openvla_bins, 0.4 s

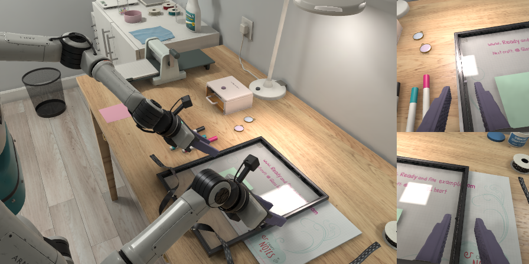R 186 202 889, 62 36 70, 48 53 -70, 42. L 34 47 1093, 62 36 69, 48 53 -70, 42. Camera 756, 0 -80 -61

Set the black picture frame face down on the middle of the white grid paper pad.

127 139 138 128 128 128 83 127 140 139 130 127 129 84
